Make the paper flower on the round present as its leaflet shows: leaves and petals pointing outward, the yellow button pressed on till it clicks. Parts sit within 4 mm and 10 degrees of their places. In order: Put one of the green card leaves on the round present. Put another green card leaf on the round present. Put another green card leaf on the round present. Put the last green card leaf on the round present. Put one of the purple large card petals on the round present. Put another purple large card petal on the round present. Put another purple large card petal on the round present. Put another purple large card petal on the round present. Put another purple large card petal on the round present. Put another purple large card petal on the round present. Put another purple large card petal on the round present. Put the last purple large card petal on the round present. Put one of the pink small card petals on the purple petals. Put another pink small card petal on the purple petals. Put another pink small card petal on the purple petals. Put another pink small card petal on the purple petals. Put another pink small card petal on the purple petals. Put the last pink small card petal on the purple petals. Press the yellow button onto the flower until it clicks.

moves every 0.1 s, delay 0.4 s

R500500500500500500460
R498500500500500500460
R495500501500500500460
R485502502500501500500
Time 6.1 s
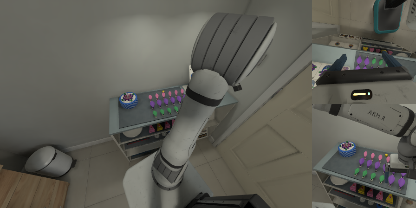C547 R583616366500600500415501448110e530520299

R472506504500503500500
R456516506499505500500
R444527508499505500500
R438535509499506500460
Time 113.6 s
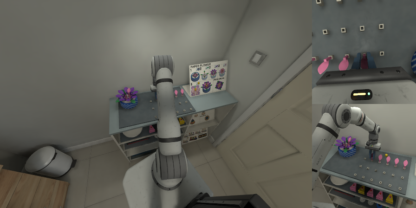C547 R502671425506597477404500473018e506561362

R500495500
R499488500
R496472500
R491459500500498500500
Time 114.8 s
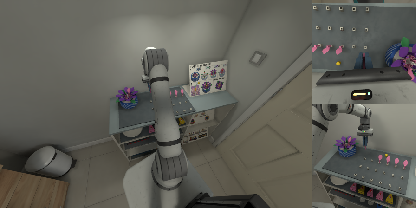C547 R483643425510597479409500459007e499552354

R437506498500485501500
R445513498501487501500
R461522499501491501500
R477527500500494501500
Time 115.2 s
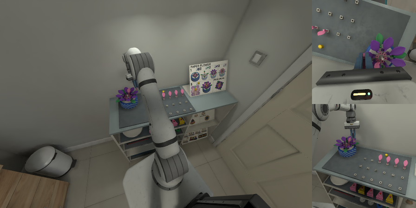C547 R454639424514597482422500438007e484555352

R490523500
R497514500500499500500
R500505499
hold
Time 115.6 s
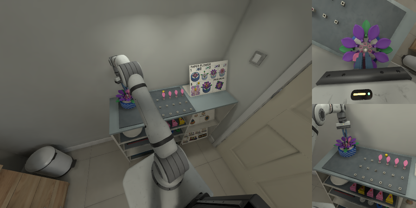C547 R434645423517598486433501426007e471565354

R500500500
hold
hold
R501501500
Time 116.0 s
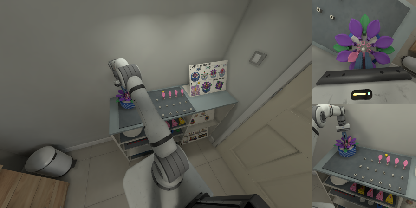C547 R432651423517598486435500424007e469569355

R501503501
R500505501
R500506500
R500506500
R500506500
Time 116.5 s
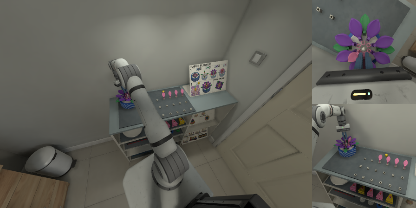C547 R432651423517598486434500424007e469569355

R500506500
hold
R500502500500500500515
R500501500501500500503
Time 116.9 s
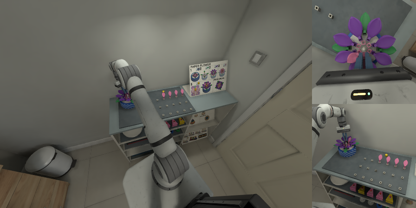C547 R432653424517597486434500424007e469570356

hold
hold
hold
hold
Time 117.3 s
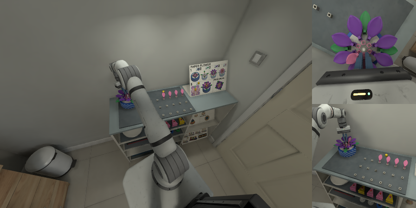C547 R432655424517598486434500424007e468571356

hold
R501493500
R503486500500501500500
R512480500500502500500
R523478501499505500500
R541484502499508500500
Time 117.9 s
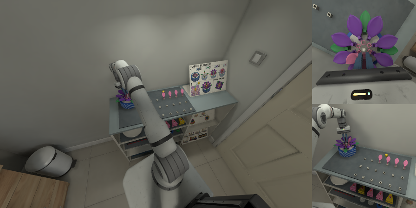C547 R432655424517598486434501424010e468570356

R556493503499511499508
R566499503498513499500
R569500504498514499500
R570500504498514499500
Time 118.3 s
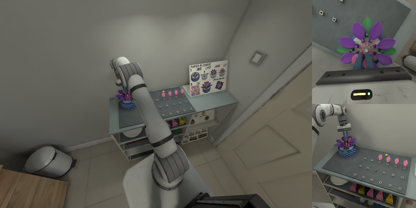C547 R437648424516598486432501427010e472566355

R570500504499514499500
R570506503498514498500
R570513504498513498500
R569526504498513499500
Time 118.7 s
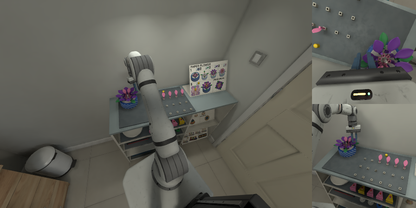C547 R462647426514597481420500440018e485558355

R566536504499513499500
R555540503499511499500
R541537502499508499500
R523525501
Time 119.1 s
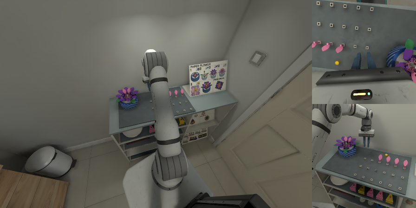C547 R492649428512596476410500457018e500556358

R510514500500502500500
R502505500
hold
hold
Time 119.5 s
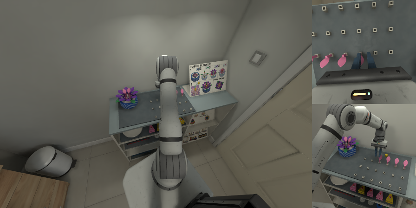C547 R515665429508596472404500472018e512563364

hold
hold
R500503501
R500506502499500499500
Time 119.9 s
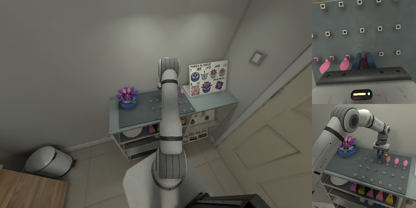C547 R517668429507596472403500474018e514565365

R499507501
R499505500500500500482
hold
R501500500
hold
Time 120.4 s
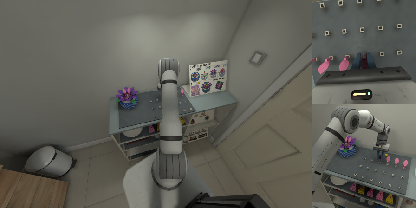C547 R517670430508595471403500474018e514566366

hold
hold
R500499500
R500495500
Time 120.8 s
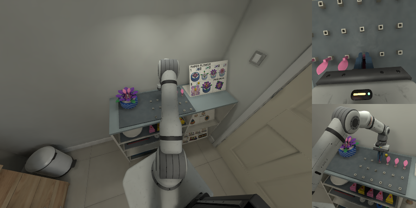C547 R517671430508596471403500474008e514567367

R499488500
R497473500500502500500
R494460500500506500500
R485451498500514500500
R474450496500524500500
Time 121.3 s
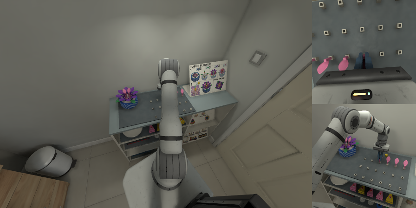C547 R517670430508596471403500474007e514567366

R463455495500533500500
R457463494500540500500
R454478493499543500500
R453491493500544501500
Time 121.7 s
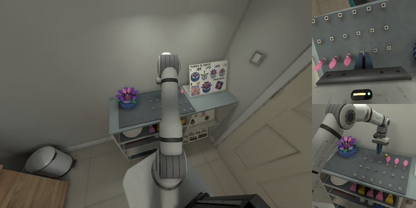C547 R513653429504596471401500488007e513560362

R452499493500544500500
R452499494500545500500
R453500493500545500500
R453500493501544500500
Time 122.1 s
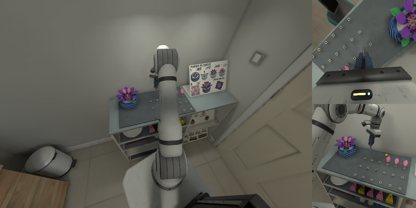C547 R495640427488596474410501544007e509552356

R453500493501544500500
R453500493501544500500
R453500494500544500500
R453500494500544500500
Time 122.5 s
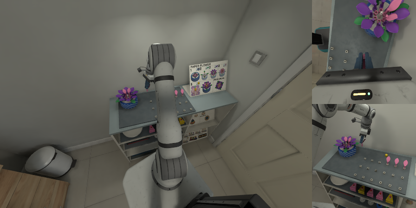C547 R475640424475596486454501589007e504546349

R455503494500542500500
R459509494500539499500
R469518495500530500500
R479524497500520500500
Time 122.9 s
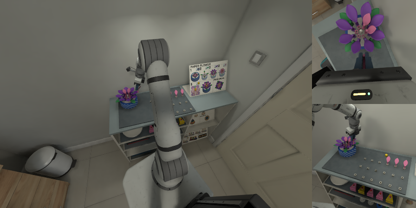C547 R455640421472596504516500599007e497540341

R490521499500511500500
R496513500
R500506499
hold
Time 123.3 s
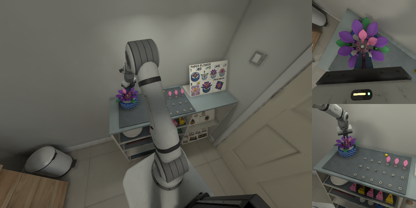C547 R440645418478596517560500580007e488539337

hold
hold
R500501501
R499502501
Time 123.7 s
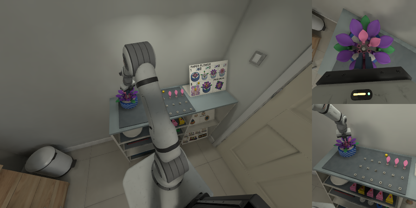C547 R438651418479596518565500576007e485542339

R499504501
R500505500
R500506500
R500506500
R500506500
R500505500
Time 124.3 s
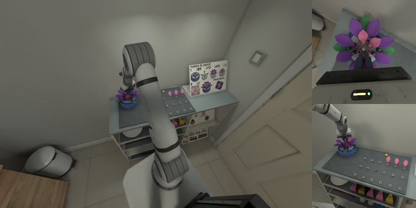C547 R438651418479596518565500576007e485542339

R500503500
R501502499501500500515
R501500499501500500503
R500500500
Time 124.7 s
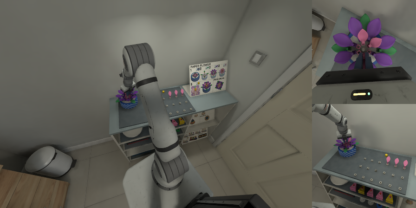C547 R438654419479596518565500576007e484543340

hold
R500500500
hold
hold
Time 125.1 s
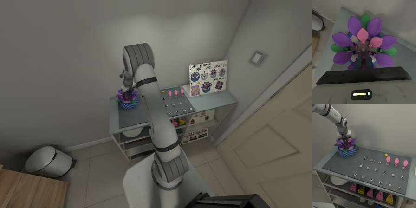C547 R438655418479596519565499576014e484543340

hold
hold
R500495500
R501488500
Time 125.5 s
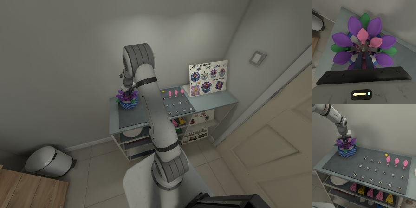C547 R438655419479596519565499576010e484543341

R505476501500497500500
R511469501500492500500
R523474503500482501500
R536485505499472501508
R547494508499464500500
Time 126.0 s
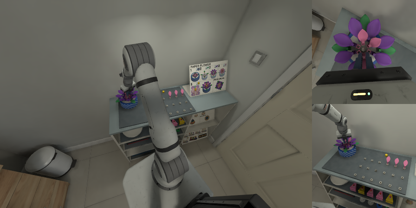C547 R438652419479596519565499576010e485543340

R552498508500459500500
R555500508500457500500
R556500508500456500500
R556500509500456500500
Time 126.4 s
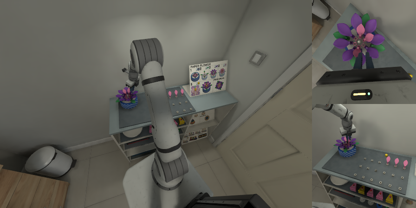C547 R450643420474596511540500592010e491539338

R555500508500457500500
R555500508499457500500
R556501508499456500500
R556503508500456500500
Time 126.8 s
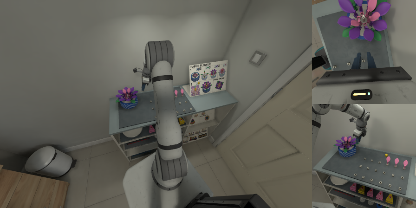C547 R472642424472596494479500598018e502542345

R555505508500457500500
R555515508500457500500
R555526508500457500500
R553537508500459500500
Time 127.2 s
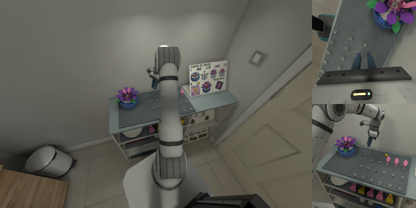C547 R496643428481596478426500567018e510550353

R547541507500462499500
R536541505500471499500
R523536504501481499500
R512524502501490500500
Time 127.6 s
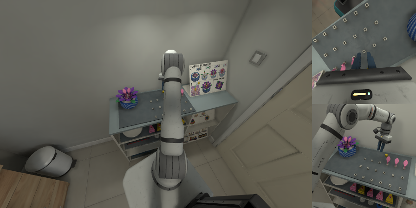C547 R519650431496596471401499512018e517558361

R504513500
R500505500
hold
hold
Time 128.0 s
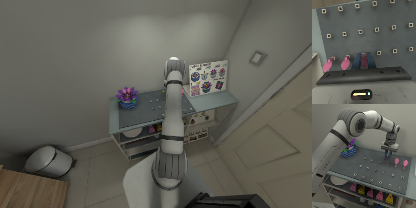C547 R532666433507596471403500475018e521568367

hold
R500503502
R500507503
R499508502499500499500
R499506500499500499482
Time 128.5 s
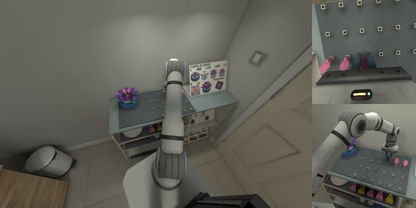C547 R533668433507596472403500474018e522569368

R500502499500500500500
R501500500
hold
hold
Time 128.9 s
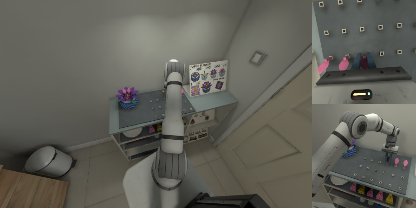C547 R533670434508595471403500474018e522571369

hold
hold
R500496500
R499490500
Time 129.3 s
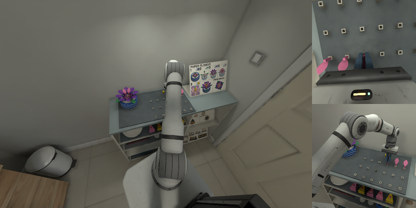C547 R533671434508595471403500474007e522572369

R497475500500499500500
R493463499500497500500
R482454498500491500500
R469452496500485500500
R454453494500479500500
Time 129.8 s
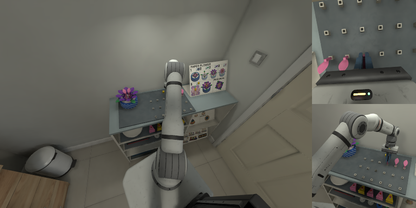C547 R533669434508595471403500474007e522571368

R443458492500474500500
R437470491500471500500
R436484491500470500500
R436494491500470501500
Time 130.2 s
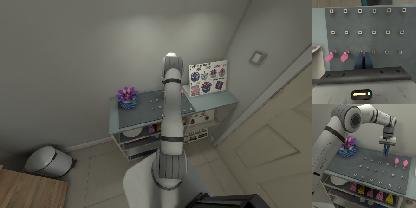C547 R525652433511596473407500462007e516561363

R435498492500470501500
R435500491500470501500
R435500491500470500500
R436500491500471501500
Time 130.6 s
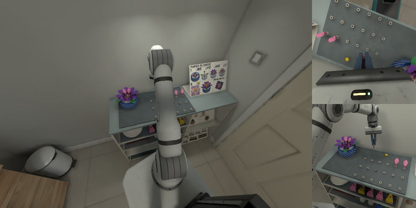C547 R500639430521596480430501429007e502552355

R436500492500471501500
R436500492500470501500
R437501492500471501500
R443507492500474501500
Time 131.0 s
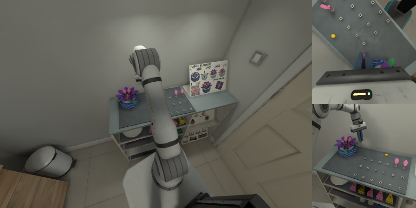C547 R473639426528596491466500406007e488550350

R453515494500478501500
R468523496500485500500
R482526497501491500500
R493521499
